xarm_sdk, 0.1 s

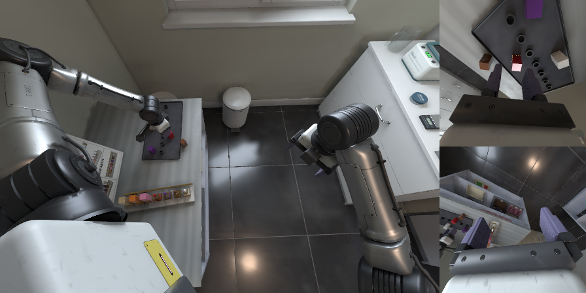R 493 19 382, 0 0 -100, 0 -100 0, 94. L 257 514 121, 0 -1 -100, -11 99 -1, 40. Base. Camera 198 45 856, 26 30 -92, 76 -65 0
right.set_servo_cartesian([492.6, 18.7, 381.5, 180.0, 0.0, 0.0])
right.set_gripper_position(850)
left.set_servo_cartesian([257.5, 514.1, 121.5, -179.6, -0.2, -173.5])
left.set_gripper_position(358)
base.move(0.0, 0.0, 0.0)

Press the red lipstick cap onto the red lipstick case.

right.set_servo_cartesian([492.6, 18.4, 381.5, 180.0, 0.0, 0.0])
left.set_servo_cartesian([276.4, 528.2, 89.9, -180.0, 0.2, -170.4])
base.move(0.1, -0.1, 0.0)
